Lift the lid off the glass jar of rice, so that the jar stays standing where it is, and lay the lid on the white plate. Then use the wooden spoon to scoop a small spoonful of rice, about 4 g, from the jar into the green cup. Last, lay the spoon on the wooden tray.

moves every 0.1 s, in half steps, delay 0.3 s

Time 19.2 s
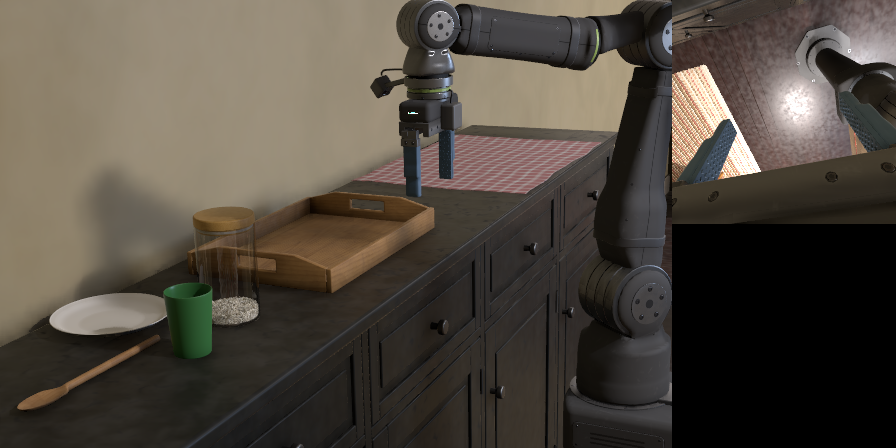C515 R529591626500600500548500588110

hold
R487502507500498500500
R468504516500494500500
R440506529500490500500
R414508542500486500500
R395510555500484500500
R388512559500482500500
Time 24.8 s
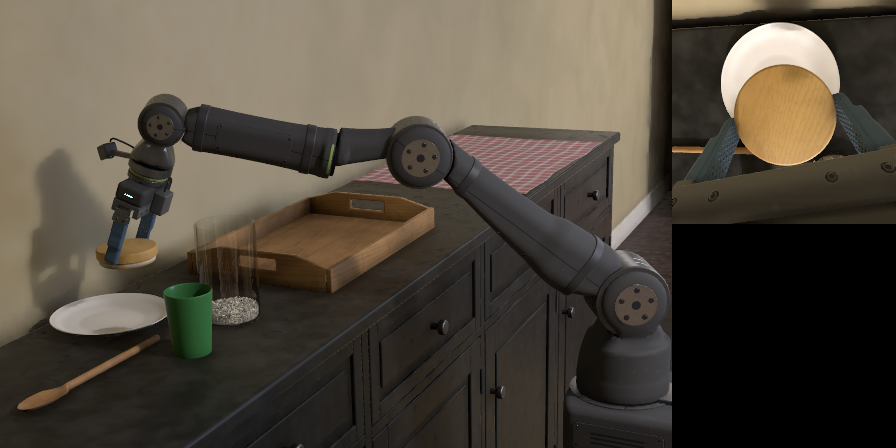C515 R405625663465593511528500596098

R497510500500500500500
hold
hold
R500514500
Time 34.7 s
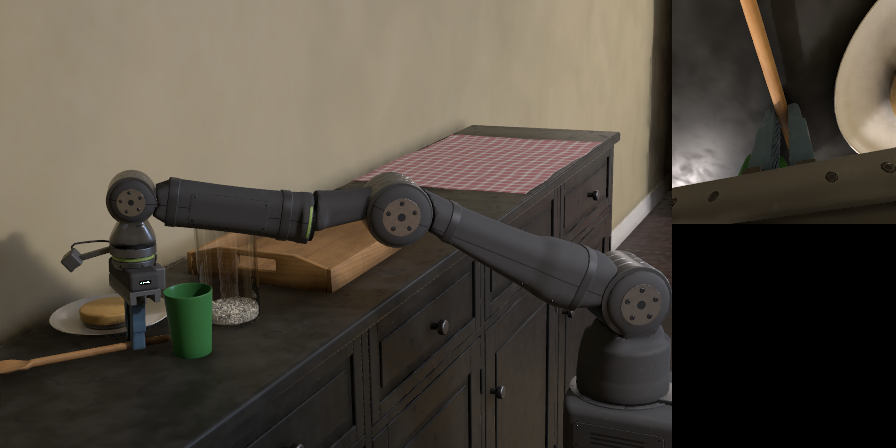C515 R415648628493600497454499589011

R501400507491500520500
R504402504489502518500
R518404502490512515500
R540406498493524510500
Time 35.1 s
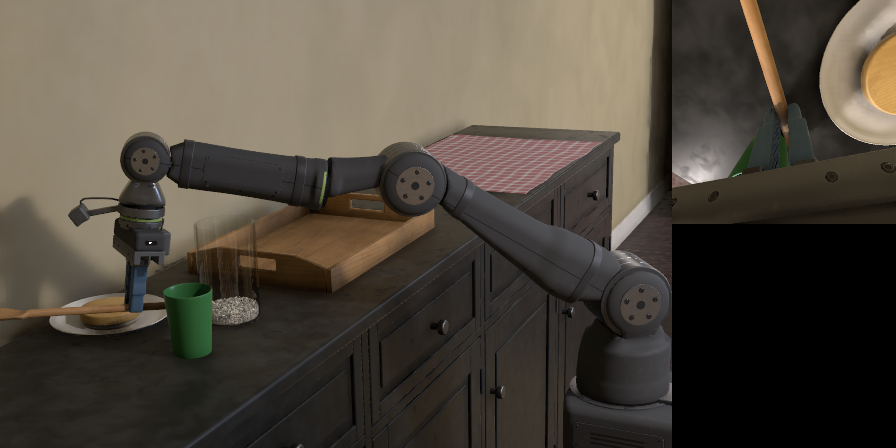C515 R415632629483598491454500589011

R564428495497540500500
R574458485499554490500
R573470476498562483500
R559472472496562481500
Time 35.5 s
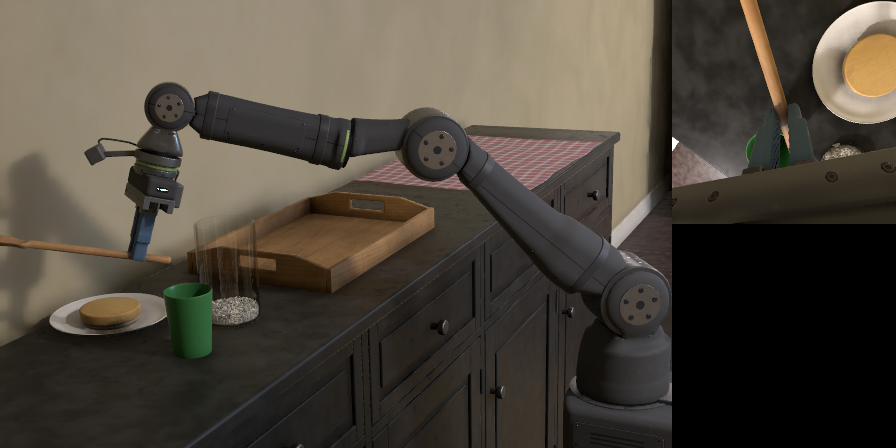C515 R419612630471595487462501592011

R548474469494562481500
R538476459492564483500
R537474455491564481500
R534478452489562483500
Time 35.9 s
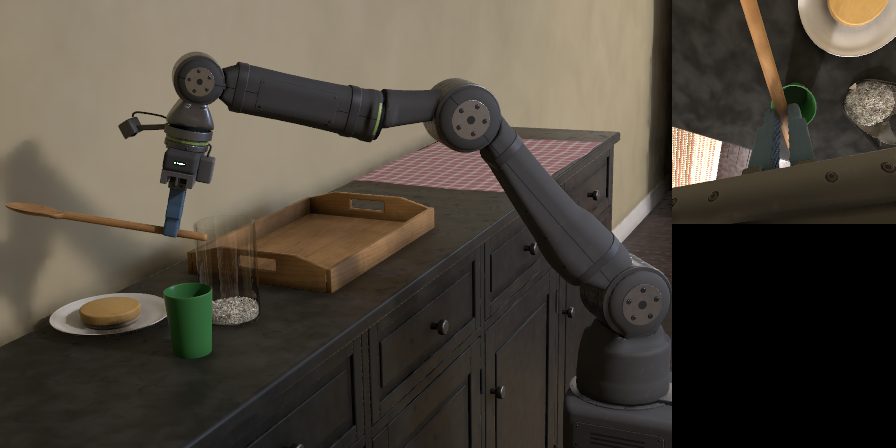C515 R432605626476597496498504600011

R538478450486562485500
R536480447485562487500
R533474450482564487500
R524476461481564488500
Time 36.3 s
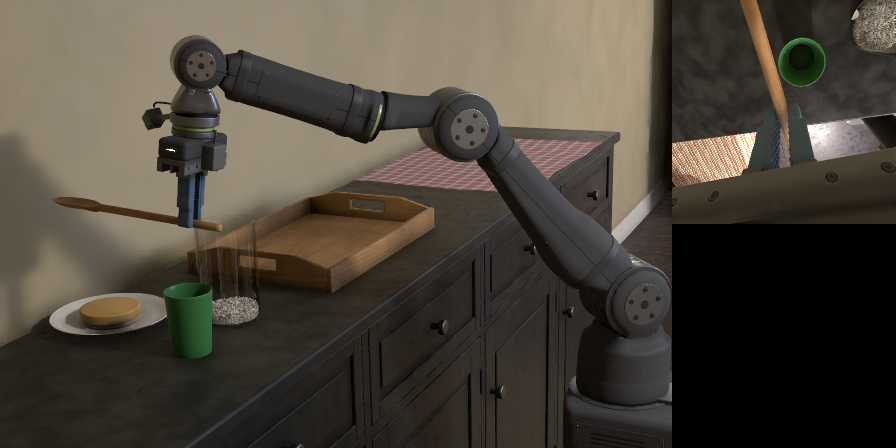C515 R441599617489599498549507587011

R516478474480564491500
R512480489480562494500
R503482506480560497500
R499480520482558498500
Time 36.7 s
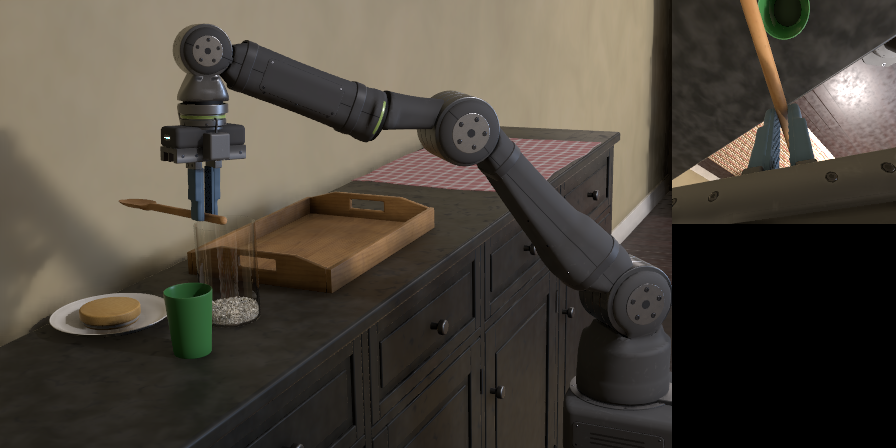C515 R448594607495599490583510555011

R501486524486544500500
R505488520490528501500
R500494511496516501500
hold
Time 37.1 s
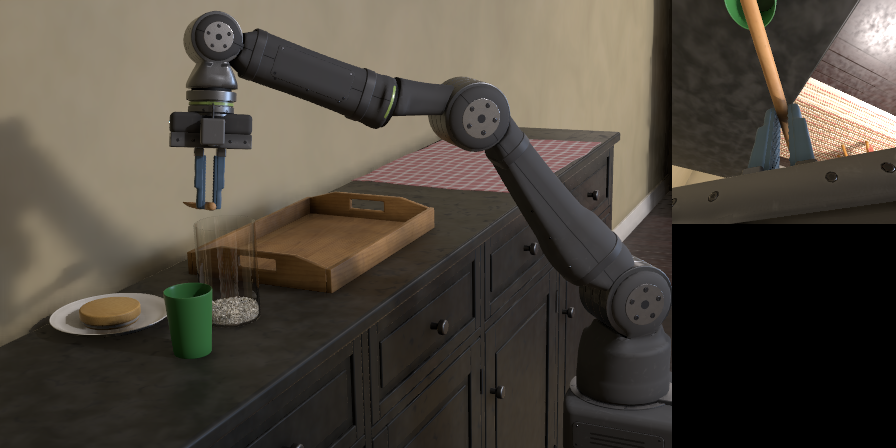C515 R449591606493598480598511518011

hold
hold
R500490506492500500500
R499472517477500499500
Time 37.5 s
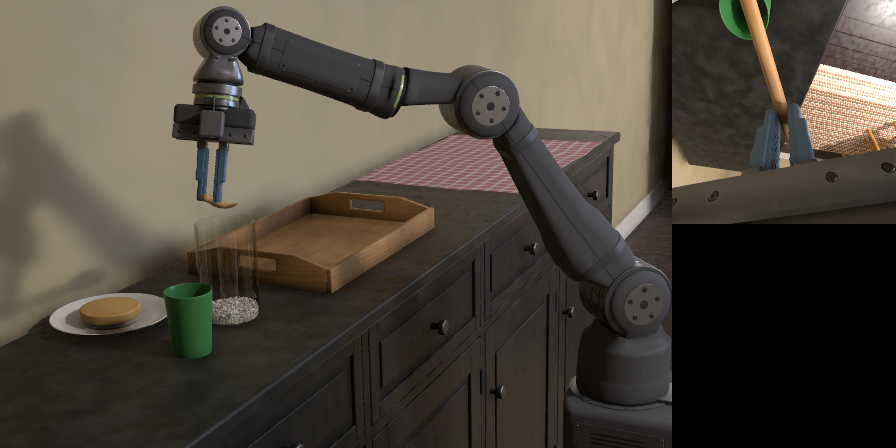C515 R449589610488596475599512498011

R498456532460500499500
R500450547446498498500
R499450564436500499500
R502458575434500499500
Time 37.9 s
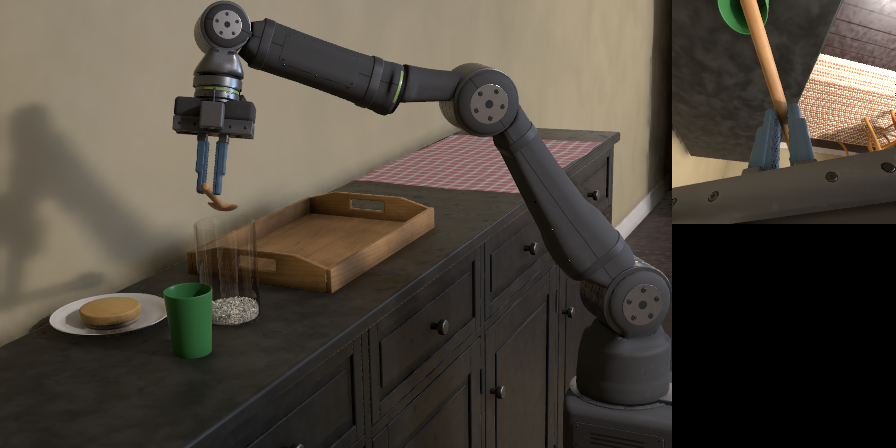C515 R449587611488594469599511497011

R497474582435500498500
R497490588435500498500
R497504593435500498500
R497518596438500498500
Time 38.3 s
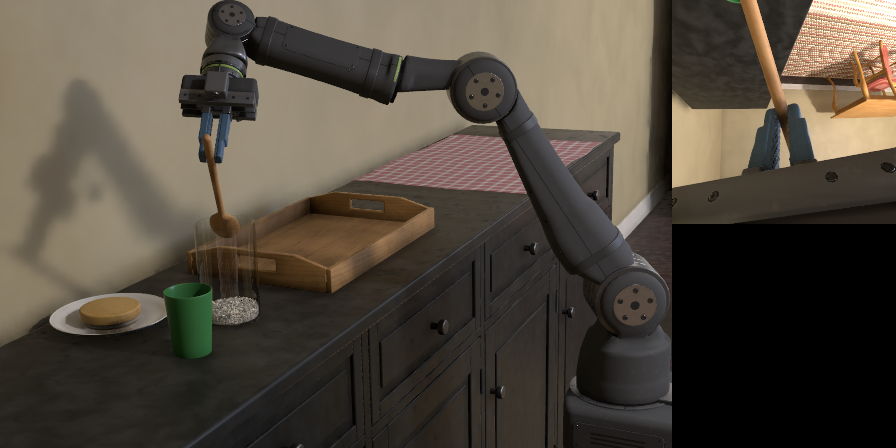C515 R449576625489569428599508493011

R496538578449500498500
R501550554462500500500
R502550531476498501500
R499544520486498500500
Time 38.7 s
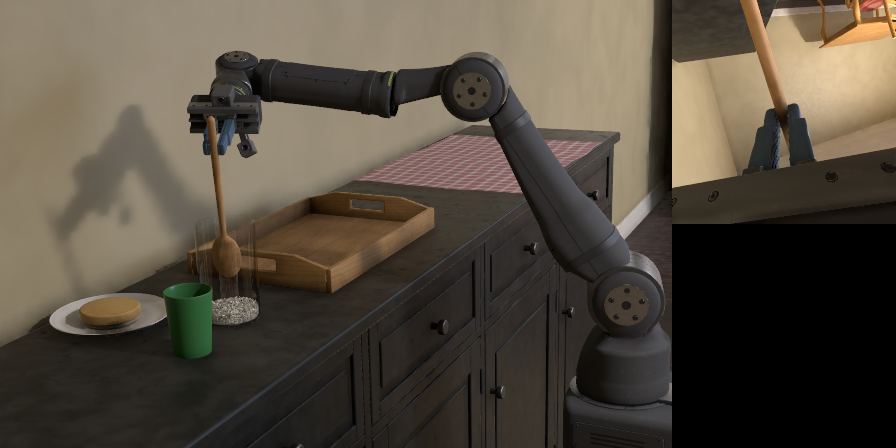C515 R448578645490530405599503490011

R501528507
R503518500503500500500
R500510492511500500500
R496510490516500499500
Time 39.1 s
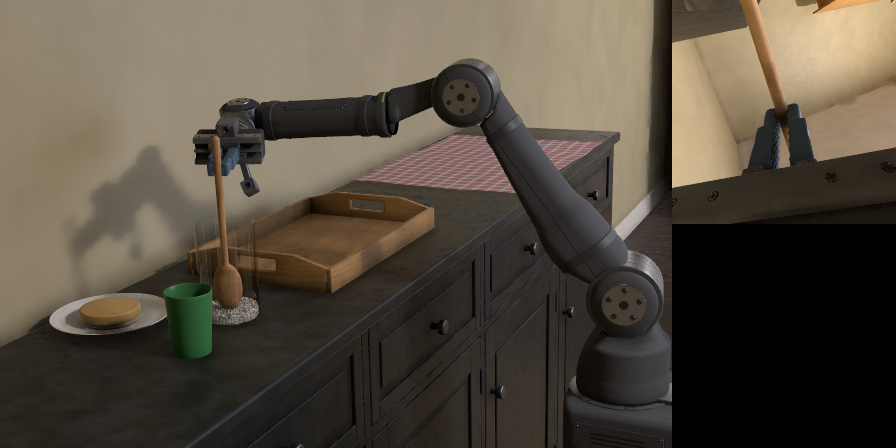C515 R449588651490515402600501490011

R498508489518500499500
R503508489518500502500
R505510487518500502500
R500510492517502501500
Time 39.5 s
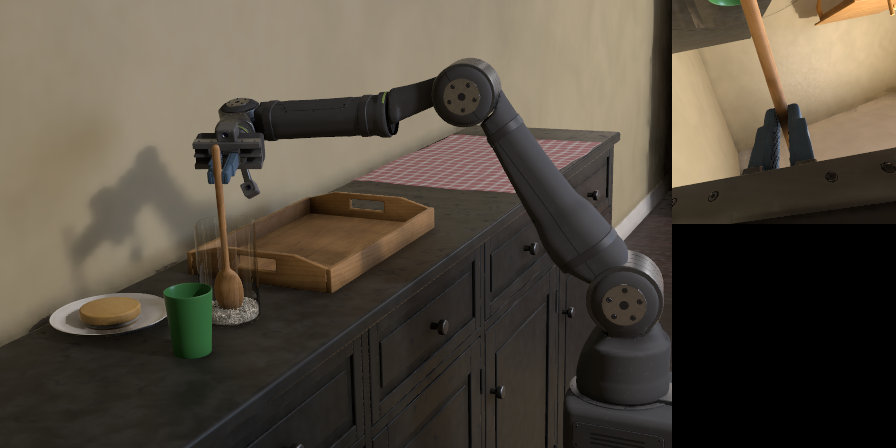C515 R448590650490522403600502491011

R499512490518500499500
R499512493518500499500
R500514494517500501500
R500512494517500501500
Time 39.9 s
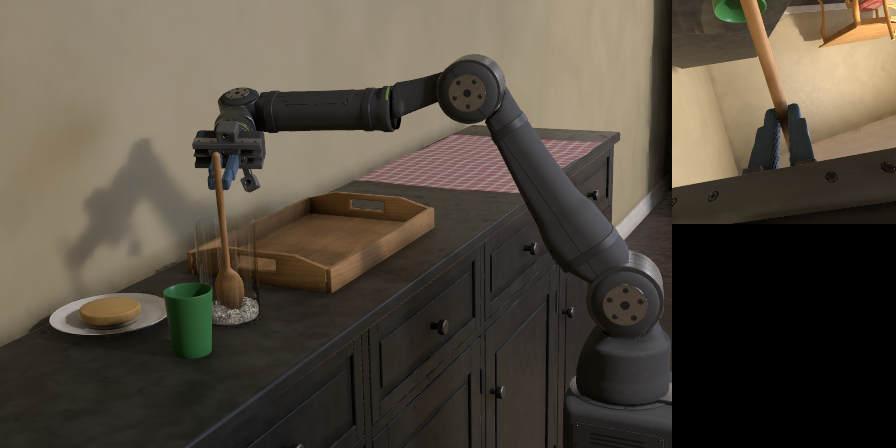C515 R449592647490534407599504490011

R499510496516500499500
R499506496516500499500
R501500499514502500500
R500496497514502500500
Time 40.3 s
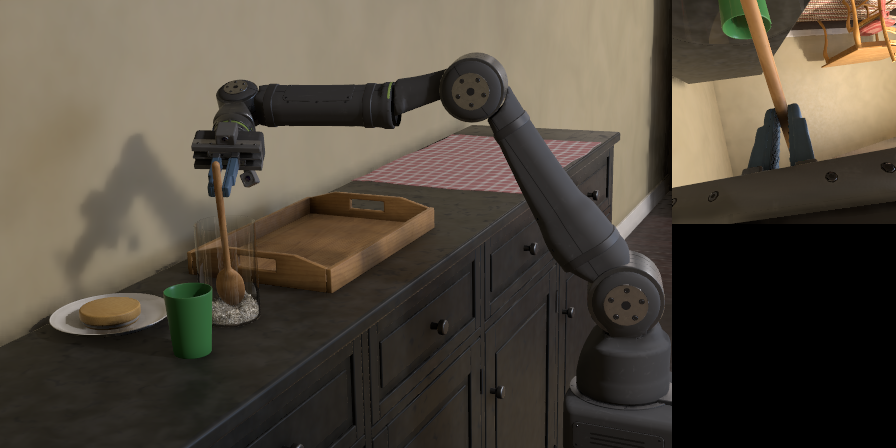C515 R449594646490543410599505491011

R500494494516500499500
R500492492516500499500
R503488489517500501500
R500486486518500499500
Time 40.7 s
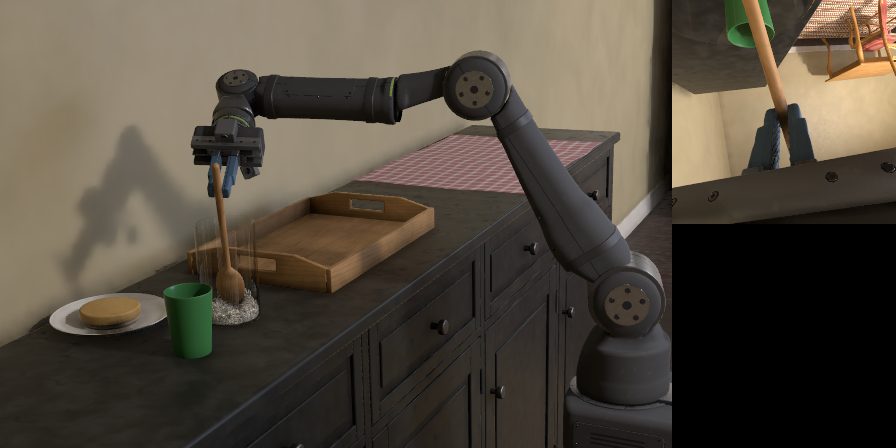C515 R449595645489553416599506491011

R501484477521500499500
R502480473523500501500
R500476462528502501500
R499478452534502501500
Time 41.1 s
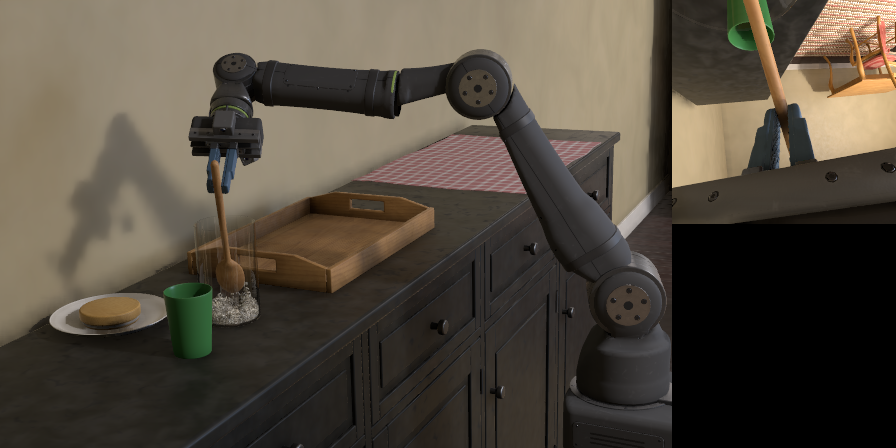C515 R449593643490561421599506492011

R499488446538500500500
R502498446540500501500
R502512446542500501500
R503522448545500501500
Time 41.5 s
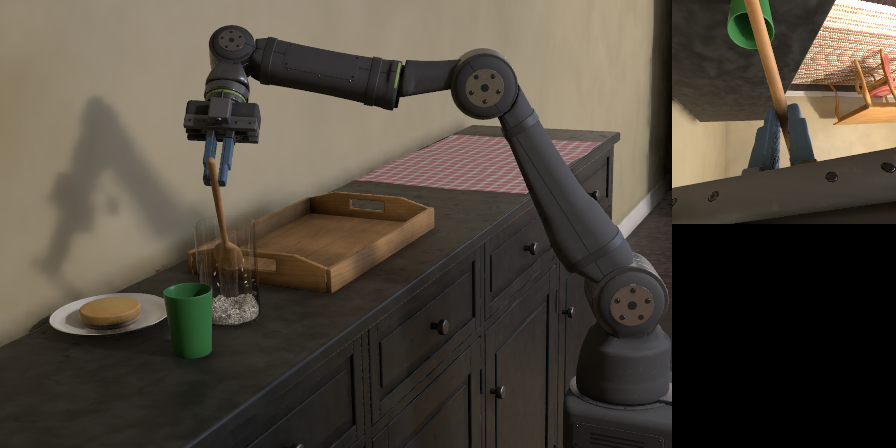C515 R449588633489577437599508493011

R500528456541500500500
R501522469531500501500
R501512480520500501500
R500502486508500500500
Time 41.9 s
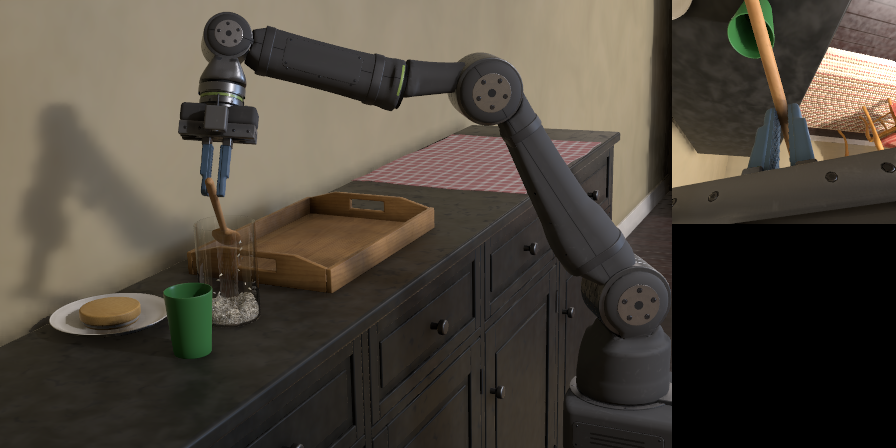C515 R449591622489593464599510496011

R500496489
R502494490
R500496492
R500500492503500500500
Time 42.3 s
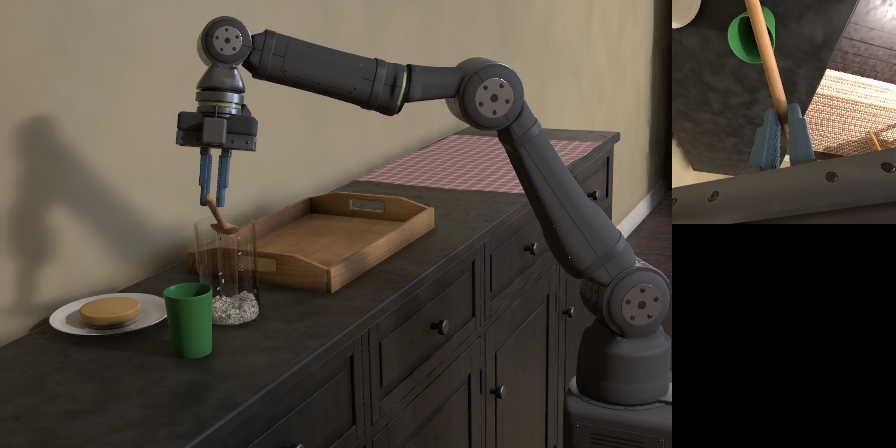C515 R449593618488596476599511497011

R498516486513500499500
R499528479523500501500
R501540477531500501500
R502542479534500501500
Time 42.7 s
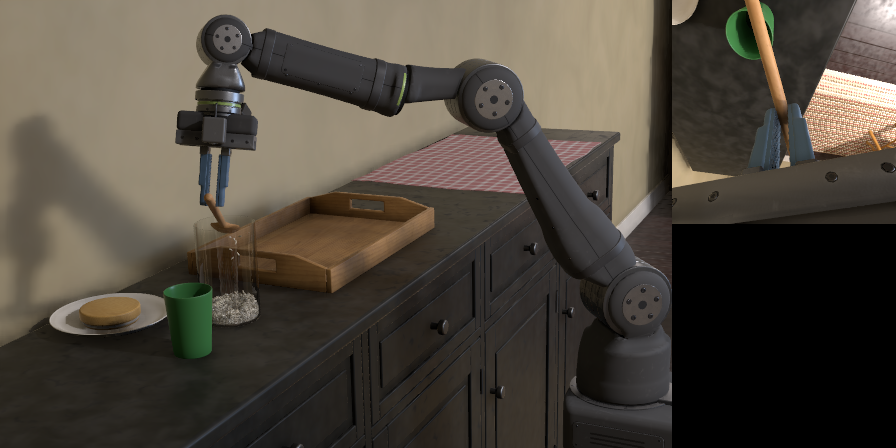C515 R449593617488596476599511497011

R498552483538500500500
R499552490540500501500
R500550494537500501500
R501540499531500501500
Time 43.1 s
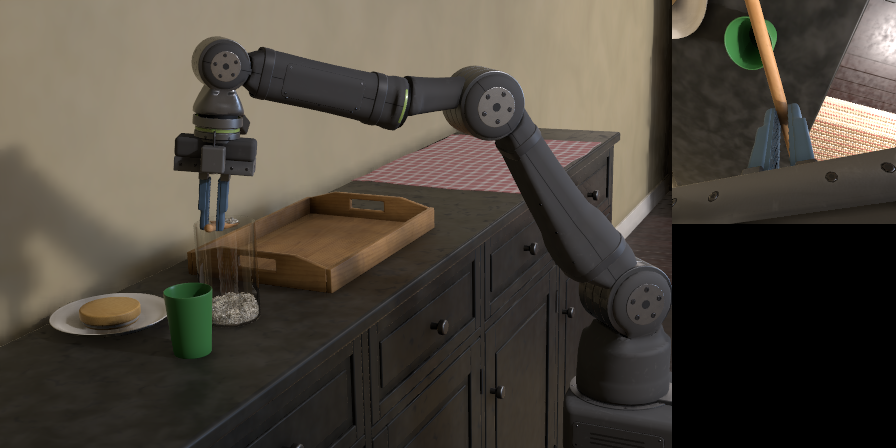C515 R449601612488599499599512499011

R501524501521500499500
R501514501514500500500
hold
R500500500
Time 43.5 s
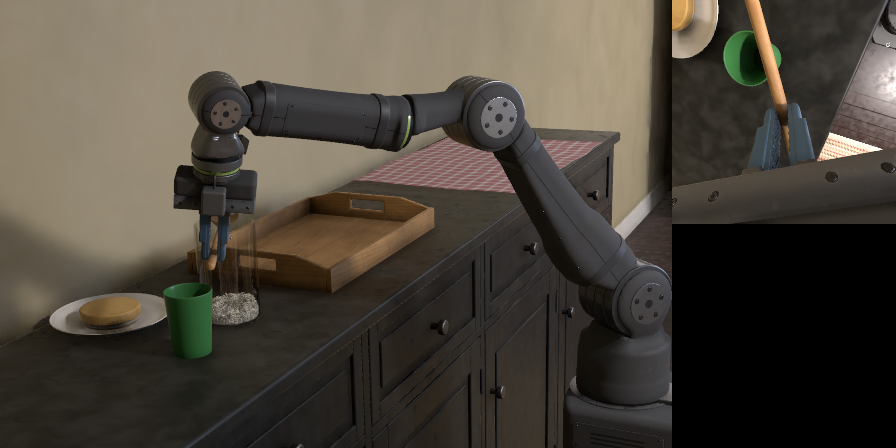C515 R449610611487597521599512502011

hold
hold
hold
hold
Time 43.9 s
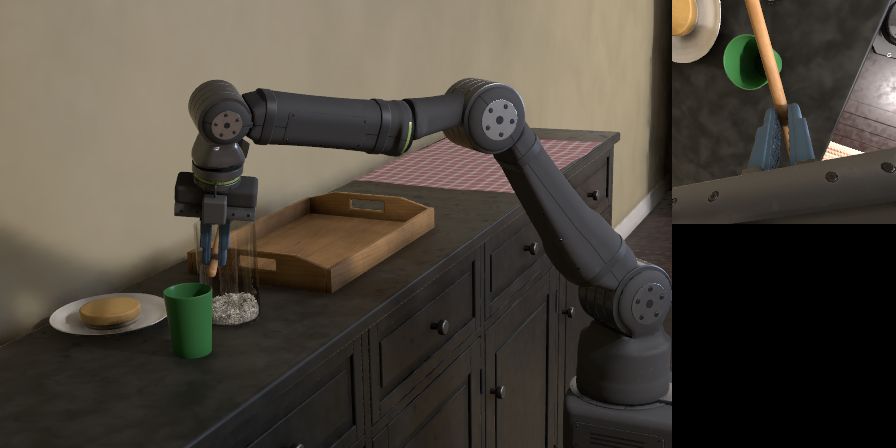C515 R449612611487596527599512503011

hold
hold
hold
hold
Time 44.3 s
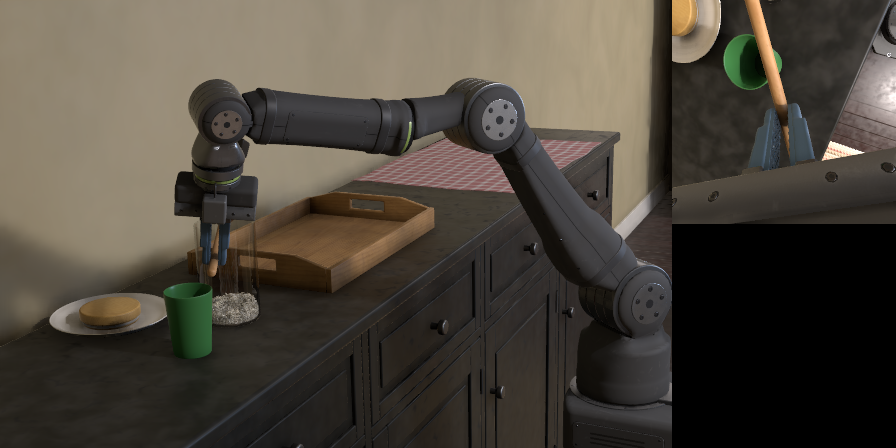C515 R449612611487596527599512503011

hold
R498502480501498499500
R500502456501494499500
R502498435500490500500
R505494424499488501500
R501504417500488500500
R497510418500490500500
R497516421497490500500
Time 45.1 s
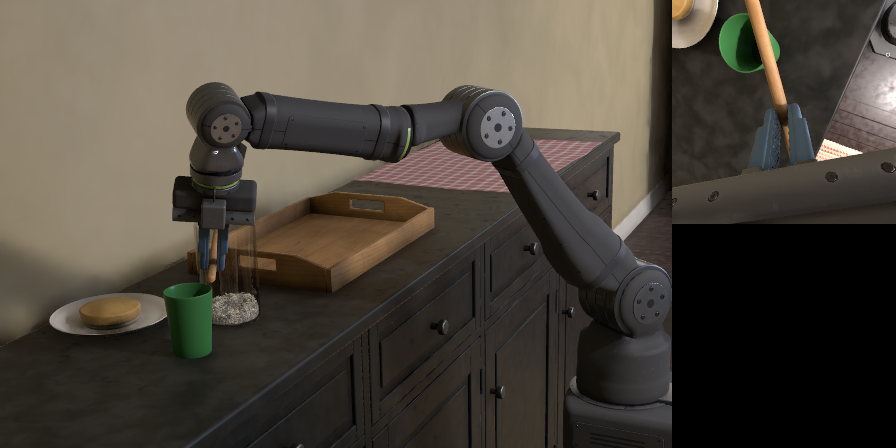C515 R450611603487596526599512507011

R494522423494492500500
R495532428494492500500
R491536432493494498500
R496528446493494498500
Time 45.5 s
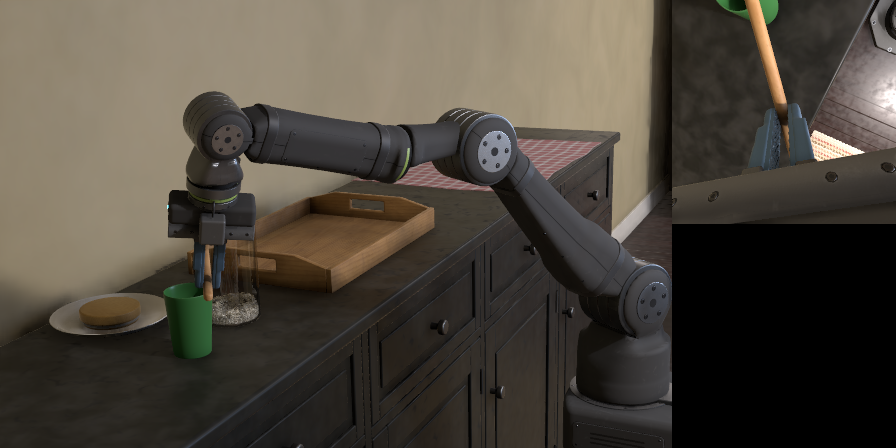C515 R449613586485596524598512515011

R496528460
R499512479497498500500
hold
R500496500
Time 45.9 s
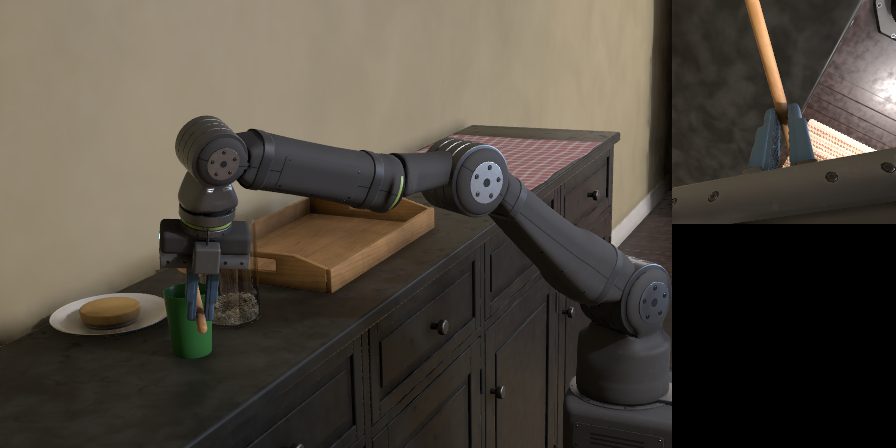C515 R448620572485597519598512519011

hold
hold
hold
hold
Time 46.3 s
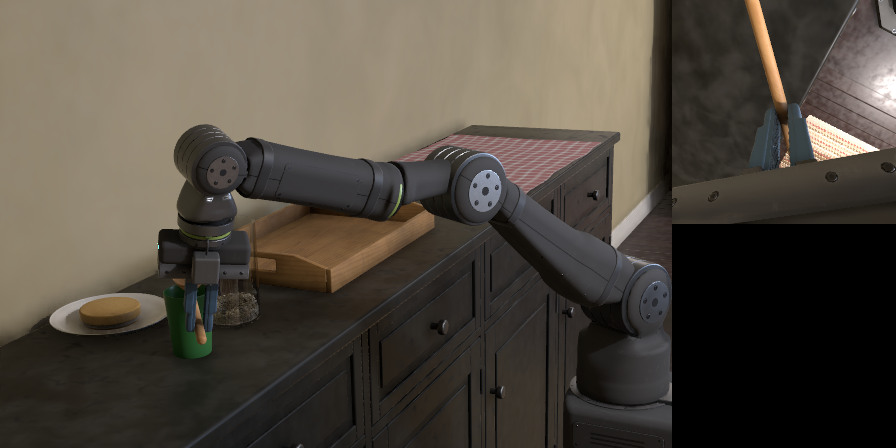C515 R448621569485597518597512519011

R499484501490500498500
R500466503477500496500
R501450507468500495500
R500446508463500493500
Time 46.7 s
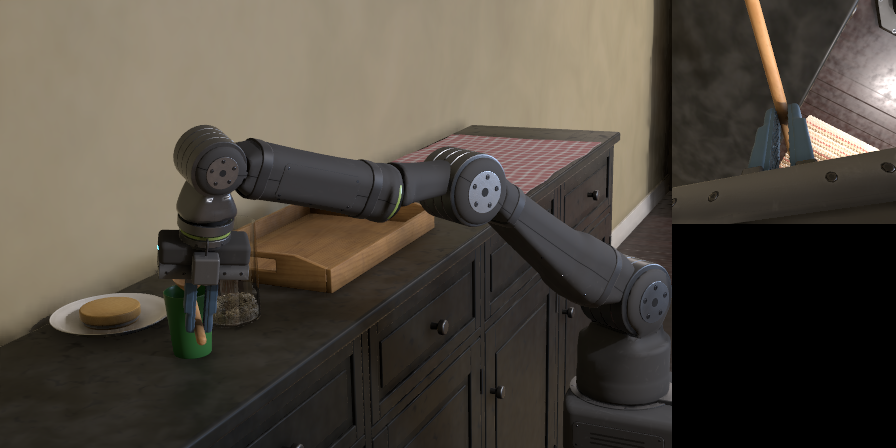C515 R448621569485597518597512519011

R497440517461500493500
R494434522459500492500
R493428531458500490500
R490432536458500490500
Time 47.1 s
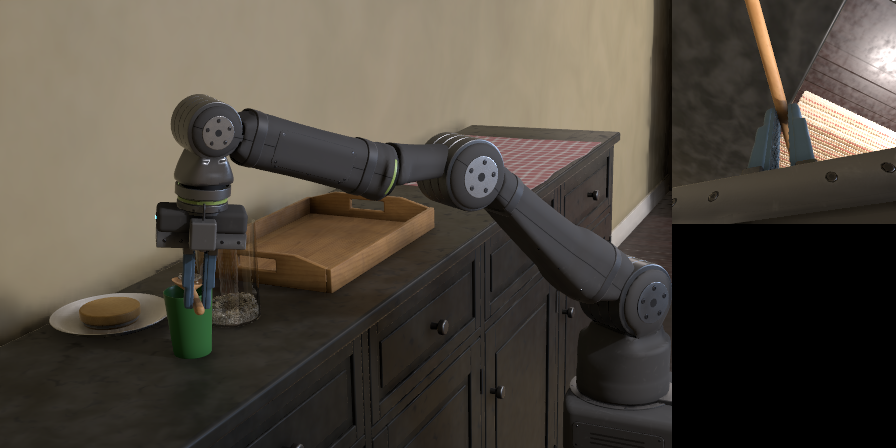C515 R448612570488599497598512517011

R493430545456500491500
R490432551456500491500
R491432561455500493500
R486436567454500491500
